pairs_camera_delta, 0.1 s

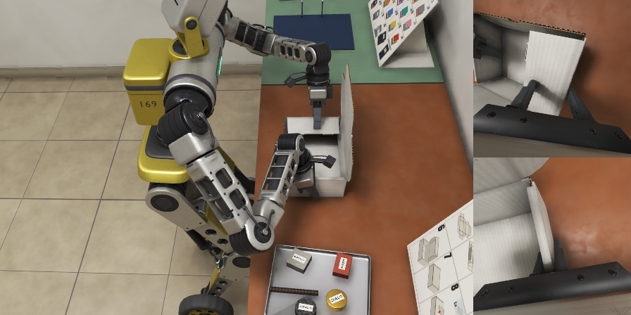R 227 100 1515, 41 63 66, -7 74 -67, 9. L 245 -113 1613, 5 89 46, 8 -46 88, 62. Base. Camera 1221, -7 -67 -74

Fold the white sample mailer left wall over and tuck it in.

R: position x=+1 y=+4 z=+3 rotation rx=-0.3 ry=+0.8 rz=-0.7 grip=-2 | L: position x=+0 y=+4 z=+5 rotation rx=+1.8 ry=+0.5 rz=+0.0 grip=-1 | base forward=+0 left=+0 turn_left=+0.0
